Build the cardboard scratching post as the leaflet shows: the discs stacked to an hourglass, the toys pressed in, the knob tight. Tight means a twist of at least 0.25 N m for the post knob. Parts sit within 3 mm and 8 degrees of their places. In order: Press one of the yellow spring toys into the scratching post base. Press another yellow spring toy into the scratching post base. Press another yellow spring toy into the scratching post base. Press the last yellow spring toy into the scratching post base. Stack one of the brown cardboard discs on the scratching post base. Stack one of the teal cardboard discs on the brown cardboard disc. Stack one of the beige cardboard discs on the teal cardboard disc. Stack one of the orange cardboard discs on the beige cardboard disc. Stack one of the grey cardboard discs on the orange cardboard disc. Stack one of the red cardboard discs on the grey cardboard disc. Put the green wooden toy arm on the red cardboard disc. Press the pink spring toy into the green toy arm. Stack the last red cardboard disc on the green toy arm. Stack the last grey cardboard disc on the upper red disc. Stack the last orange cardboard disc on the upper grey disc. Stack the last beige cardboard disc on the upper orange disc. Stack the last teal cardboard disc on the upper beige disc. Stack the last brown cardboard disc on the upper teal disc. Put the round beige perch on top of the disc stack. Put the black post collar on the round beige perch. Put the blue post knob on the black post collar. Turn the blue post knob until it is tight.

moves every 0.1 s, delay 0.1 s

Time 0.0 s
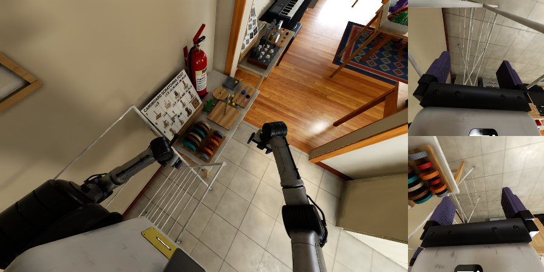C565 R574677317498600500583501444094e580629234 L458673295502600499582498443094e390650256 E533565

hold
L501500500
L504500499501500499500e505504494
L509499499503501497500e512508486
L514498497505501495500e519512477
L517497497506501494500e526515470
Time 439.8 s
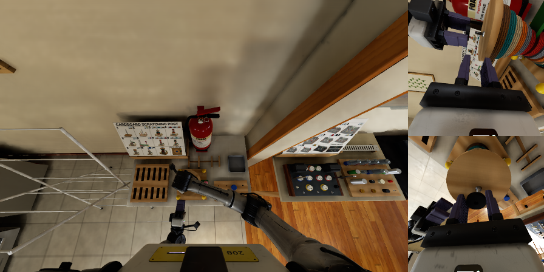C569 R476706255500600498562502578037e554661226 L470709231510502600497600498024e413651165 E500569

hold
hold
R501502501
R501504502
R501505502
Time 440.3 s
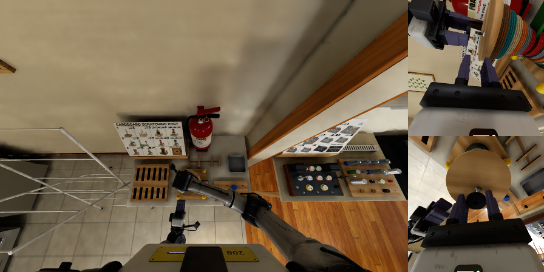C569 R476707255500600498562502578037e554661226 L470709231510502600497600498024e413651165 E500569

R501504502
R501505502
R501505502501500500500
hold
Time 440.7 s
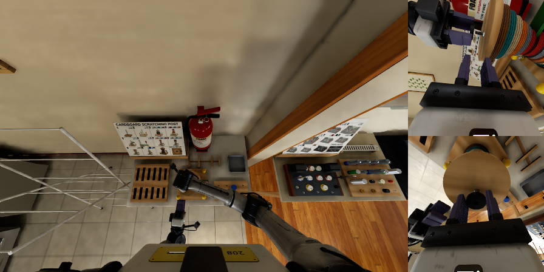C569 R477709256500600498562501578037e554661226 L470709231510502600497600498024e413651165 E500569

hold
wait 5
R500502499
R500503499
R500504500
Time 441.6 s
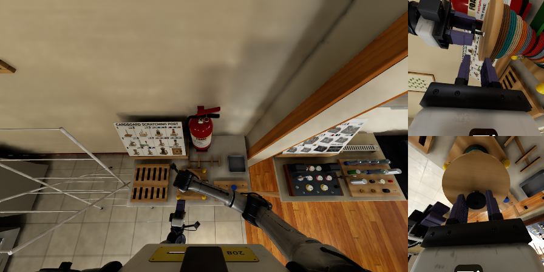C569 R477710256500600499562501578037e554661226 L470709231510502600497600498024e413651165 E500569

R500504500
R500504500
R500505500
R500505500
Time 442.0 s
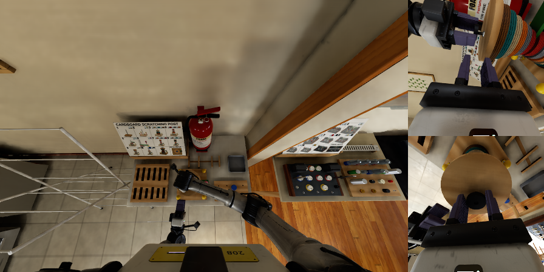C569 R477712256500600499562501578037e554661226 L470709231510502600497600498024e413651165 E500569

R500504500
R500504500
R500504500
R500504500
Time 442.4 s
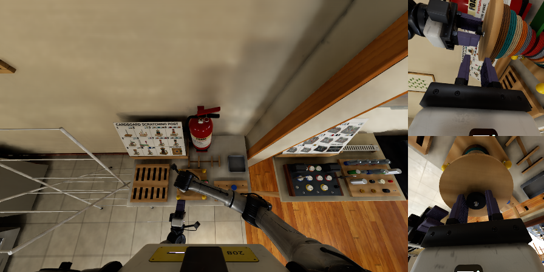C569 R477714256500600499562501578037e554661226 L470709231510502600497600498024e413651165 E500569

R500504500
R500505500
R500505500
R500500500
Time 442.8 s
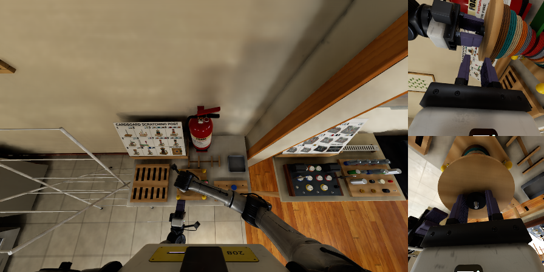C569 R477715256500600498562501578037e554661226 L470709231510502600497600498024e413651165 E500569

hold
hold
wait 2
R500500500500500500514
R500500500500500500513
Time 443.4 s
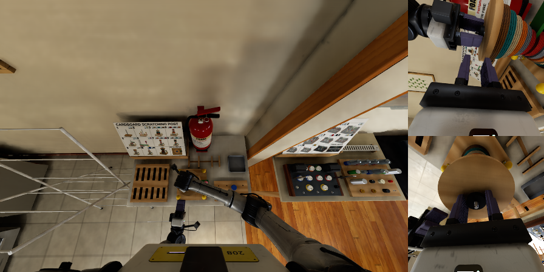C569 R477715256500600499562501578037e554661226 L470709231510502600497600498024e413651165 E500569

hold
hold
hold
hold
hold
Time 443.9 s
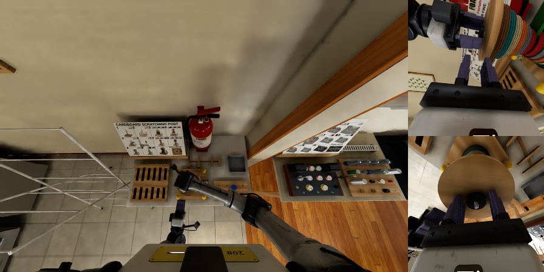C569 R477715256500600499562501578050e554661226 L470709231510502600497600498024e413651165 E500569

hold
R500498500
R500495500
R500491500
R500486500
R510482499500499500500
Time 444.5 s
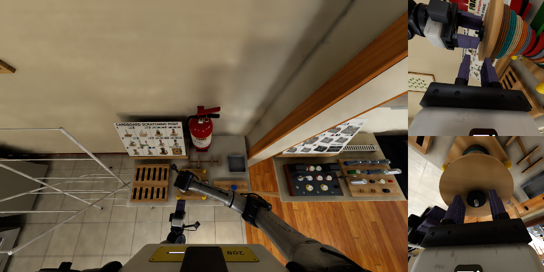C569 R477712256500600499562501578050e554661226 L470709231510502600497600498024e413651165 E500569

R528481497500497500500
R544487496500495500500
R551495496500494500500
R552504496500493499500
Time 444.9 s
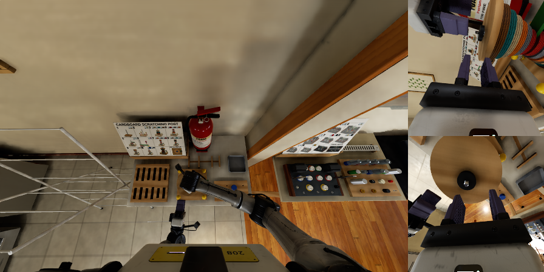C569 R493705255499600499557501582050e570661224 L470709231510502600497600498024e413651165 E500569

R551511496500492499500
R550516496500492500500
R549519496499492500500
R547522497499492500500
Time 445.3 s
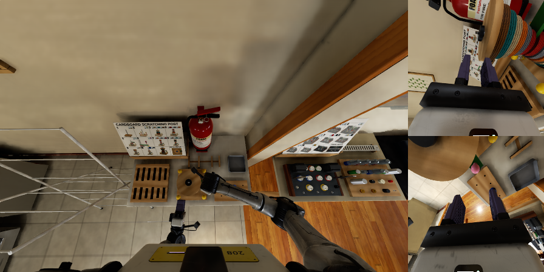C569 R512710253500600499548501588050e591657221 L470709231510502600497600498024e413651165 E500569

R544524498500492500500
R542528498500492500500
R541531497500491500500
R539535497500491500500
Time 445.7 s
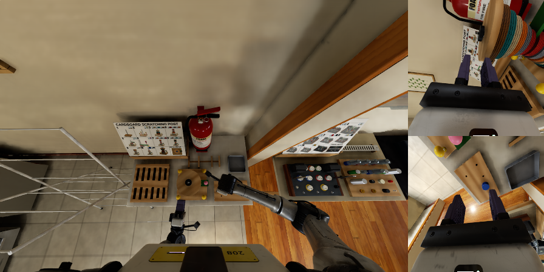C569 R530721252500600498537502593050e605651218 L470709231510502600497600498024e413651165 E500569

R536538498500491500500
R532540499500491500500
R529543499500491500500e503497503
R525545499500492500500
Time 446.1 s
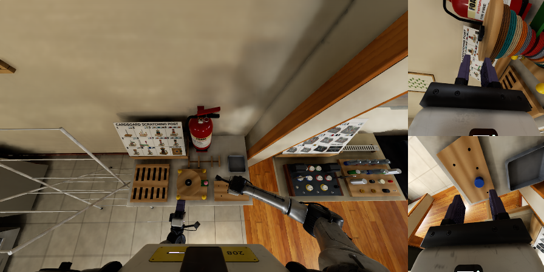C569 R545738250500600498524502597050e609649218 L470709231510502600497600498024e413651165 E500569

R521546500501492500500
R515547499501493500500
R512549499500494500500
R507539500500496500500
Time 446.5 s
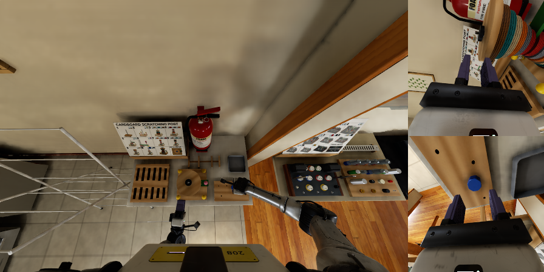C569 R554759250500600499513501599050e601653219 L470709231510502600497600498024e413651165 E500569

R503518501
hold
R501500500
hold
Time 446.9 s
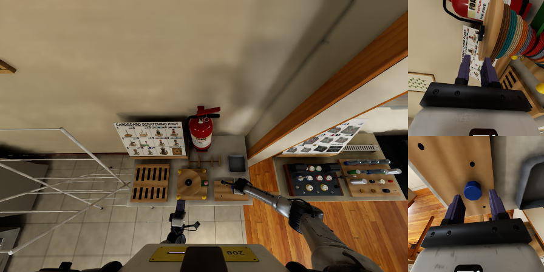C569 R555766250501600499510501599050e598654220 L470709231510502600497600498024e413651165 E500569

hold
hold
R499507496500501500500
R497514493
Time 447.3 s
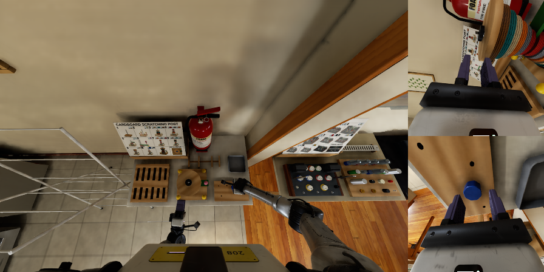C569 R555767250501600499510501599050e597655220 L470709231510502600497600498024e413651165 E500569

R497516494499501499500
R499513498
R500512501500500500500
R500511500
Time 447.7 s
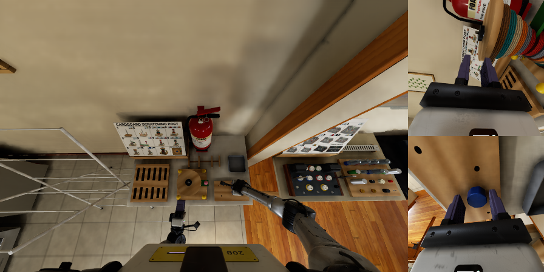C569 R554773248501600498512502599050e590657220 L470709231510502600497600498024e413651165 E500569

R500507500
hold
hold
hold
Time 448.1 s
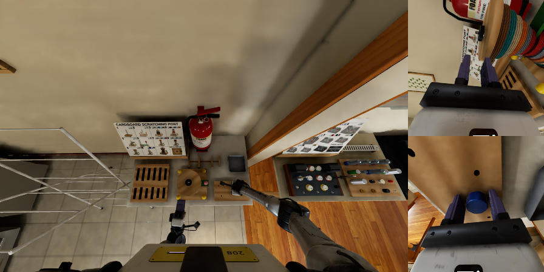C569 R554776248501600498511502599050e588658221 L470709231510502600497600498024e413651165 E500569

R500500500
R500500500500500500495
R501500501
R501500501500500500495
hold
R500500500500500500504
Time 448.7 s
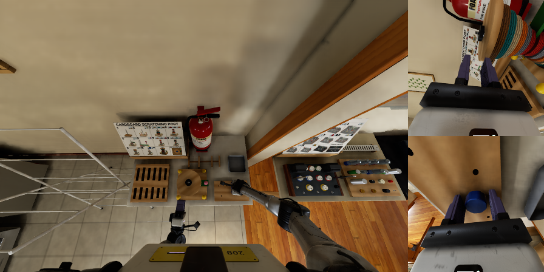C569 R554776248501600498512502599045e588658221 L470709231510502600497600498024e413651165 E500569

R500500500500500500504
hold
hold
hold
R500500500500500500504
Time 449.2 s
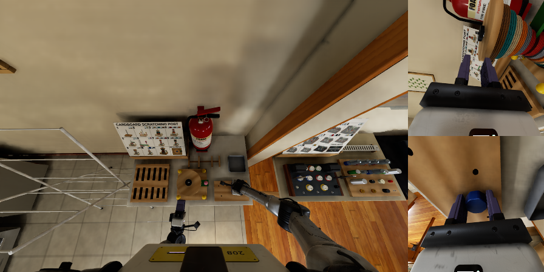C569 R554776248501600498512502599040e588658221 L470709231510502600497600498024e413651165 E500569

hold
hold
R500495500
R500487500
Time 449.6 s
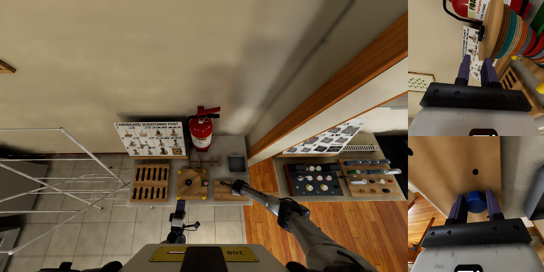C569 R554775248501600498512502599039e589658221 L470709231510502600497600498024e413651165 E500569

R500473500500501500500
R498460500
R494454500500502500500
R489454500500504500500
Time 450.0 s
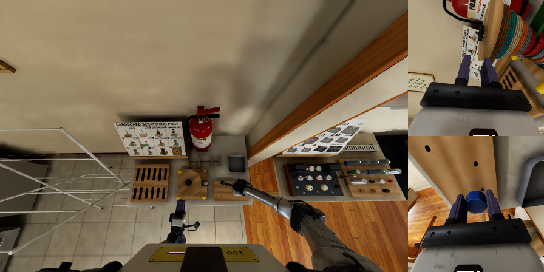C569 R553760248501600499513501599039e602653218 L470709231510502600497600498024e413651165 E500569

R484455500500505500500e520489499
R482456500500505500500
R480457502500505500500
R478459502499505500500
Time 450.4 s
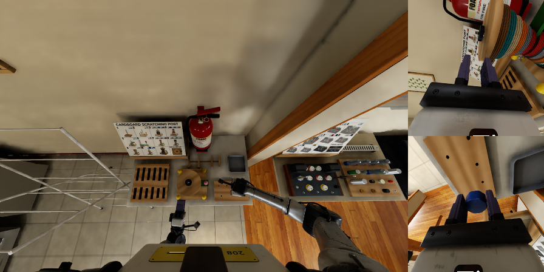C569 R545738249501600499521501598039e609649217 L470709231510502600497600498024e413651165 E500569

R474461503500506500500
R471462504500507500500
R469464504500507500500
R467465504500507500500
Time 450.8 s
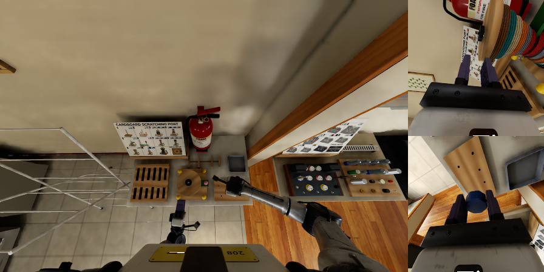C569 R534724250501600499530501595039e606650218 L470709231510502600497600498024e413651165 E500569

R466468504500508500500
R464470503500508500500
R462472503500508500500
R460474503500508500500
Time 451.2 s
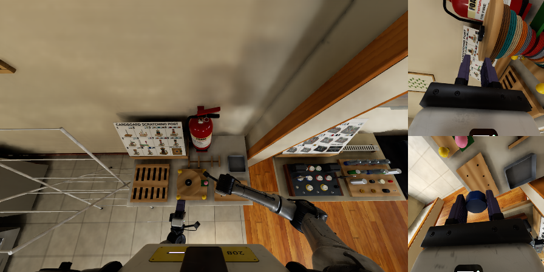C569 R519711252501600499541501591039e596655221 L470709231510502600497600498024e413651165 E500569

R459477503500508500500
R459480503500508500500
R458484504500508500500
R456488504500509500500
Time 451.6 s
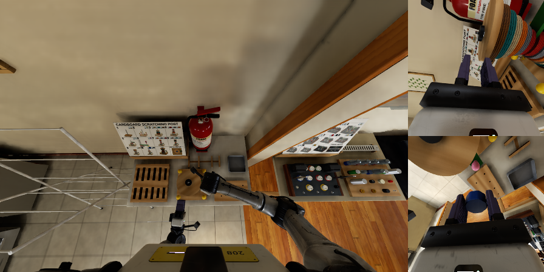C569 R502702254501600498552501586039e579660224 L470709231509502600497600498024e413651165 E500569

R454494505500508500500
R454500505500507501500
R458511505500506501500e461501506
R465519503500505500500
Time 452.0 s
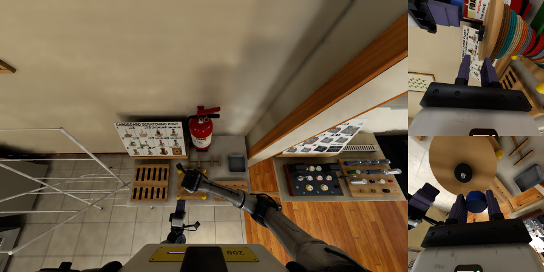C569 R483702256500600498561501579039e560661226 L470709231509502600497600498024e413651165 E500569

R479515502501503500500
hold
hold
R501500500
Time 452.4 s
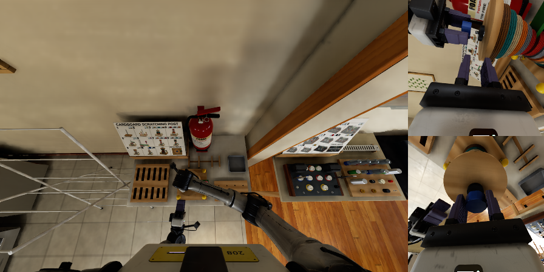C569 R477706257500600499563501578039e555661227 L470709231510502600497600498024e413651165 E500569

hold
hold
hold
R500502499
R500504499
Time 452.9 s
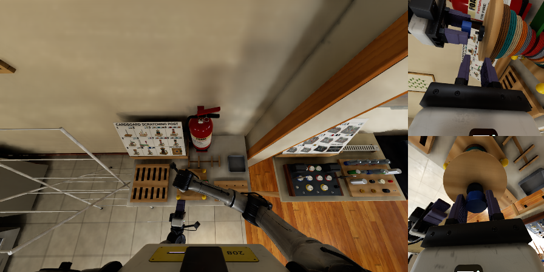C569 R477706256500600499563501578039e555661226 L470709231510502600497600498024e413651165 E500569

R500505499499500500500
R499504499
R499504498
R499504498
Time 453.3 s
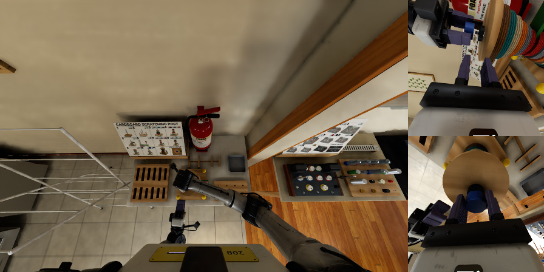C569 R477708256500600498563502578039e554661226 L470709231510502600497600498024e413651165 E500569

hold
hold
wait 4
R501500501
hold
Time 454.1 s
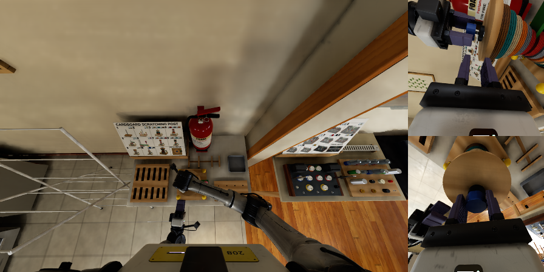C569 R477709256500600498563501578039e554661226 L470709231510502600497600498024e413651165 E500569

R500501501
R500502500
hold
R500502500
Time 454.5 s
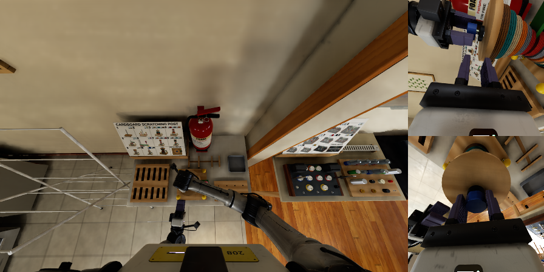C569 R477710256500600498563501578039e554661226 L470709231510502600497600498024e413651165 E500569

hold
R500501500
R500501500
R500502500
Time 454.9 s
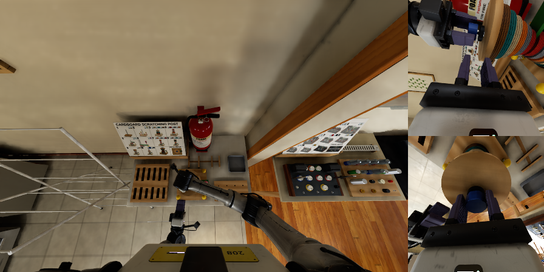C569 R477710256500600498563501578039e554661226 L470709231510502600497600498024e413651165 E500569

R500502500
R500500500
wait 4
R500500500500501500500
R500500500500511500500
R500501500500523500500
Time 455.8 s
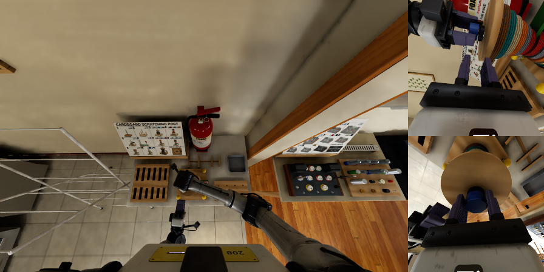C569 R477711256500600498568502574039e554662224 L470709231510502600497600498024e413651165 E500569

R500502500500529500500
R500502500500531500500
R500502500500532500500
R500501500500532500500
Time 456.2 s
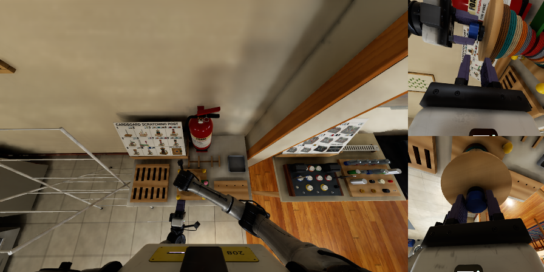C569 R478711257499600498593501537039e550663216 L470709231510502600497600498024e413651165 E500569

R500501500500532500500
R499501500500532500500
R499501500500531500500
R499501500500531500500
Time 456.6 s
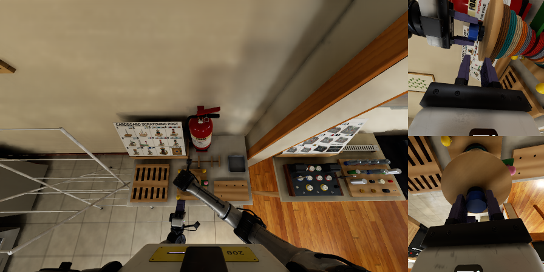C569 R478711257498600499600501491039e544663207 L470709231510502600497600498024e413651165 E500569

R499502500500532499500
R499501500500532499500
R499501500500532500500e488497486
R499501500500532500500e493498493
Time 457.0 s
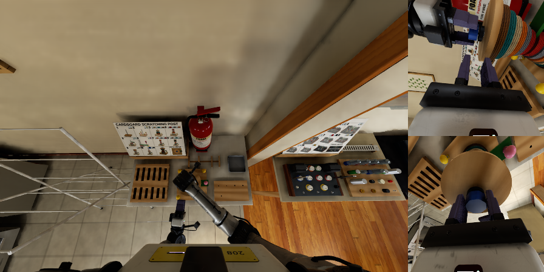C569 R479711257498600500584501446039e538662200 L470709231510502600497600498024e413651165 E500569

R499501500500531500500e496499497
R499501500500531500500e497500498
R499501500500532500500e497499498
R499501500500532500500e498499499
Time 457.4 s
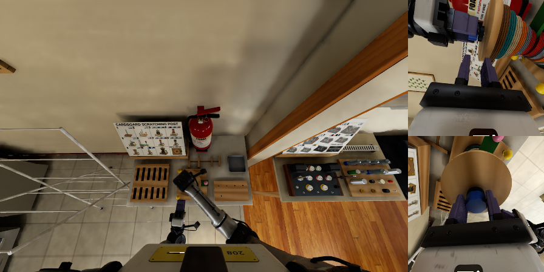C569 R480711256498600500551501414039e537662198 L470709231510502600497600498024e413651165 E500569

R499501500500532499500e497499499
R499501500500530499500e497500499
R499501500500521500500
R498501500500509500500
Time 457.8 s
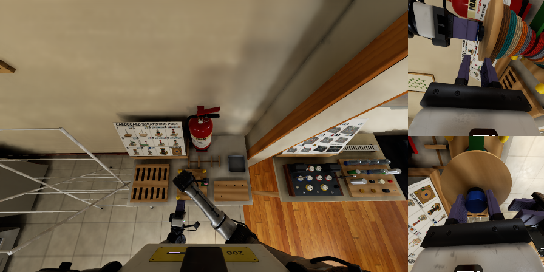C569 R480711256499600501513501401039e536661197 L470709231510502600497600498024e413651165 E500569

Re501500503
hold
hold
R499500500500500500500
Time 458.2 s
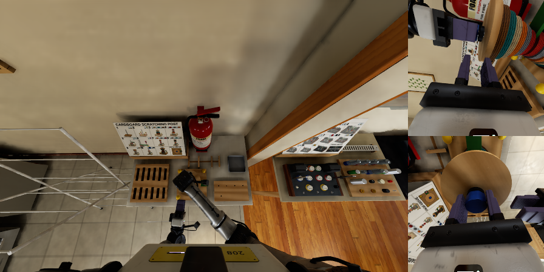C569 R480711256499600501511501401039e536661198 L470709231510502600497600498024e413651165 E500569

hold
hold
hold
R500500500
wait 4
R500500500500500500514
R500500500500500500513
hold
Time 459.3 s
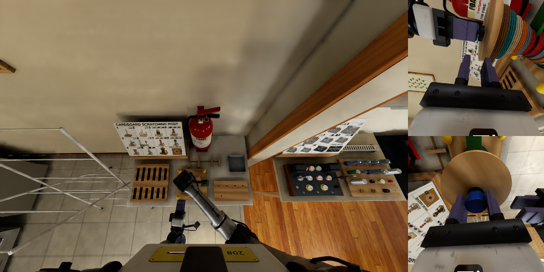C569 R480711256499600501511501401039e537661198 L470709231510502600497600498024e413651165 E500569

hold
hold
hold
R499500500500489500500
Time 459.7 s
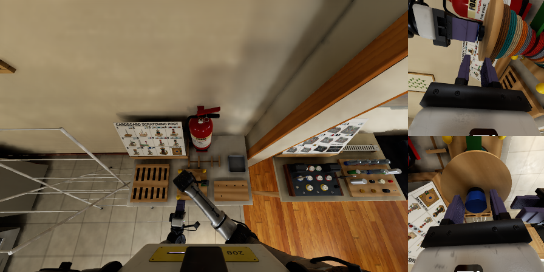C569 R480711256499600501511501401052e537661198 L470709231510502600497600498024e413651165 E500569

R499501500500468500500
R500501501500453500500e523505528
R500501501499447500500
R500500501499446500500
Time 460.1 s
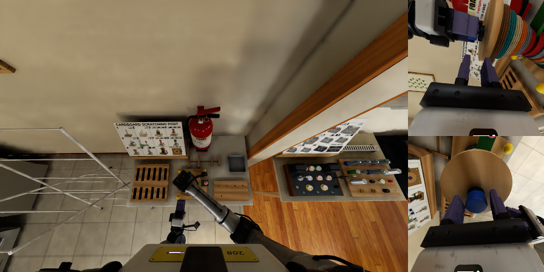C569 R479711256499600500565501424052e544663208 L470709231510502600497600498024e413651165 E500569

R500500500499446501500
R500500500499447501500e521497535
R500500500500447500500
R500500500500447500500
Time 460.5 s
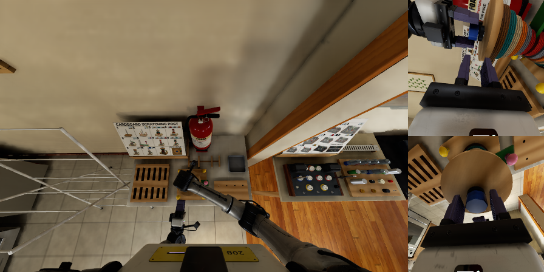C569 R478711257499600499600501494052e553662222 L470709231510502600497600498024e413651165 E500569

R500500499499446500500
R500500500499446500500
R499500501499446501500e509488536
R500500500499447501500
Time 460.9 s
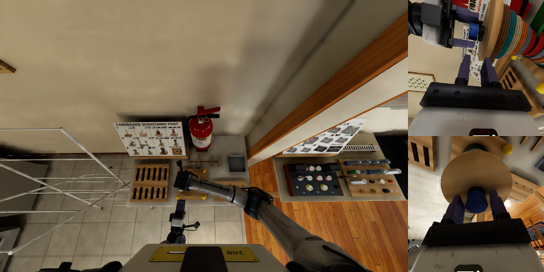C569 R477711256500600498574501568052e557658236 L470709231510502600497600498024e413651165 E500569

R501500501500447500500
R500500500500446500500
R499500500499446500500
R500499501499447500500
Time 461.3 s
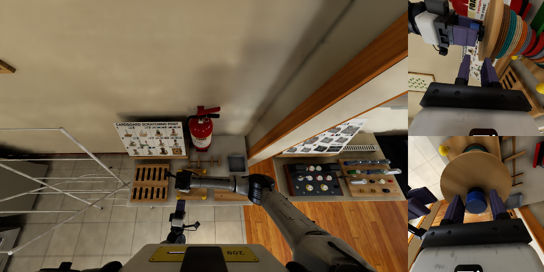C569 R477711255501600498503502600052e559652250 L470709231510502600497600498024e413651165 E500569

R500499501500447500500
R500500500500446500500
R500500500499446500500e494479528
R500500500499447500500
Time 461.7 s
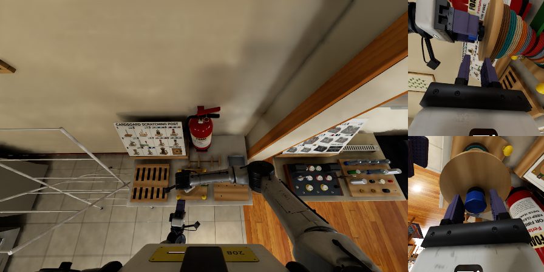C569 R478711254502600500430502572052e557644261 L470709230510502600497600498024e413651165 E500569

R499499500499447501500
R499500499499457501500
R500500500500477500500
hold
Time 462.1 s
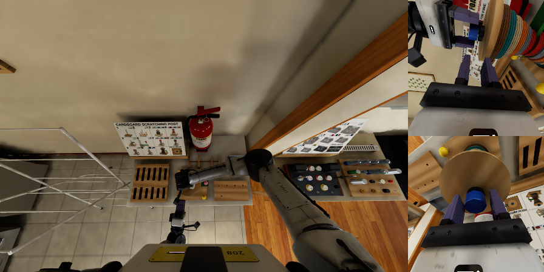C569 R478711254502600500402502520052e555637269 L470709231510502600497600498024e413651165 E500569

hold
hold
R500500500500500500496
hold
hold
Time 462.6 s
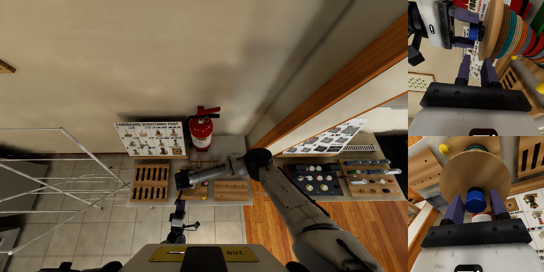C569 R478711254502600500402502519049e555637269 L470709231510502600497600498024e413651165 E500569

R500500500500500500496
hold
R500500500500500500496
hold
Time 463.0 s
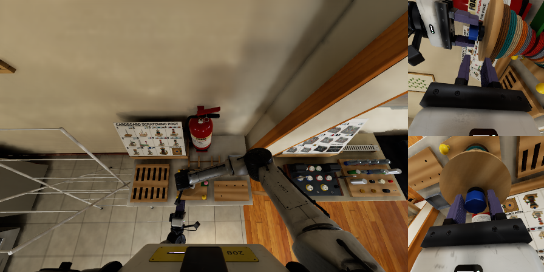C569 R478711254502600500402502519041e555637269 L470709231510502600497600498024e413651165 E500569

R499500501500501500496
hold
R499500501
hold
R500499500500500500496
hold
